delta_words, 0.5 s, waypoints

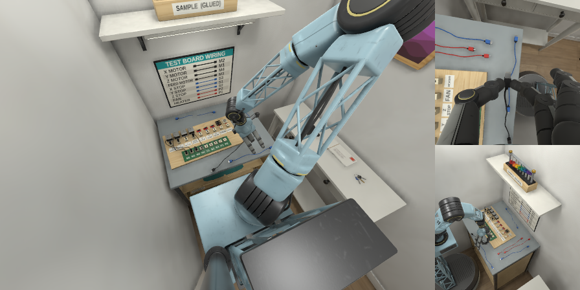R 192 716 514, 41 91 9, 41 -9 -91, 9, tips 0 -17 175, 30 95 176, 0 14 178, -30 95 176. Base. Camera 900, 0 84 54, 100 0 0

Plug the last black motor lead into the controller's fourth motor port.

R right 54 down 94 away 21 tipnear 3 tipleft 9 close 9t500515494m500474488 B500500500
